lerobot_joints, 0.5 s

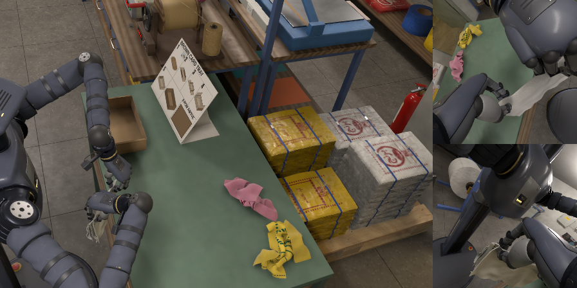R joints 64 61 -59 122 140 -91 -75, 277 -166 1028, -27 22 -94, -71 61 35, 0, tips 14 33 125, 24 48 125, 8 49 126, -10 43 56, -22 41 51. L joints 111 14 -97 116 90 -70 63, 366 -60 1027, -23 19 -95, -72 62 30, 0, tips 16 -40 123, 23 -55 125, 7 -55 125, -11 -43 56, -22 -42 51. Torso joints 678. Base. Camera 224 -1038 2270, 33 62 -72, 93 -36 11
{"right_j1.pos": 63.6, "right_j2.pos": 60.9, "right_j3.pos": -59.4, "right_j4.pos": 122.1, "right_j5.pos": 139.6, "right_j6.pos": -90.5, "right_j7.pos": -74.8, "right_grip.pos": 0, "right_thumb_x.pos": 14.3, "right_thumb_y.pos": 33.3, "right_thumb_z.pos": 124.5, "right_index_x.pos": 23.8, "right_index_y.pos": 48.1, "right_index_z.pos": 125.0, "right_middle_x.pos": 8.3, "right_middle_y.pos": 48.9, "right_middle_z.pos": 126.3, "right_ring_x.pos": -10.5, "right_ring_y.pos": 42.6, "right_ring_z.pos": 56.1, "right_little_x.pos": -21.8, "right_little_y.pos": 41.4, "right_little_z.pos": 51.0, "left_j1.pos": 111.5, "left_j2.pos": 13.8, "left_j3.pos": -97.3, "left_j4.pos": 115.8, "left_j5.pos": 90.4, "left_j6.pos": -69.7, "left_j7.pos": 63.0, "left_grip.pos": 0, "left_thumb_x.pos": 15.8, "left_thumb_y.pos": -40.3, "left_thumb_z.pos": 122.9, "left_index_x.pos": 23.3, "left_index_y.pos": -55.2, "left_index_z.pos": 124.9, "left_middle_x.pos": 7.2, "left_middle_y.pos": -54.6, "left_middle_z.pos": 124.6, "left_ring_x.pos": -10.6, "left_ring_y.pos": -42.7, "left_ring_z.pos": 56.1, "left_little_x.pos": -22.0, "left_little_y.pos": -41.9, "left_little_z.pos": 51.1, "t1.pos": 678.0, "forward.pos": 0.0, "left.pos": 0.0, "turn_left.pos": 0.0}

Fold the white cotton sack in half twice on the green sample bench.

{"right_j1.pos": 62.8, "right_j2.pos": 62.1, "right_j3.pos": -59.0, "right_j4.pos": 123.1, "right_j5.pos": 141.0, "right_j6.pos": -92.5, "right_j7.pos": -76.5, "right_grip.pos": 0, "right_thumb_x.pos": 17.5, "right_thumb_y.pos": 58.2, "right_thumb_z.pos": 115.3, "right_index_x.pos": 19.8, "right_index_y.pos": 36.6, "right_index_z.pos": 119.9, "right_middle_x.pos": 4.3, "right_middle_y.pos": 36.5, "right_middle_z.pos": 118.4, "right_ring_x.pos": -10.7, "right_ring_y.pos": 42.9, "right_ring_z.pos": 55.9, "right_little_x.pos": -21.4, "right_little_y.pos": 41.4, "right_little_z.pos": 51.0, "left_j1.pos": 112.1, "left_j2.pos": 11.9, "left_j3.pos": -96.8, "left_j4.pos": 116.3, "left_j5.pos": 91.7, "left_j6.pos": -71.4, "left_j7.pos": 67.0, "left_grip.pos": 0, "left_thumb_x.pos": 18.0, "left_thumb_y.pos": -59.2, "left_thumb_z.pos": 115.0, "left_index_x.pos": 21.9, "left_index_y.pos": -45.4, "left_index_z.pos": 120.9, "left_middle_x.pos": 5.8, "left_middle_y.pos": -44.7, "left_middle_z.pos": 119.6, "left_ring_x.pos": -10.8, "left_ring_y.pos": -42.8, "left_ring_z.pos": 55.9, "left_little_x.pos": -21.6, "left_little_y.pos": -41.9, "left_little_z.pos": 51.1, "t1.pos": 678.1, "forward.pos": 0.0, "left.pos": 0.0, "turn_left.pos": 0.0}
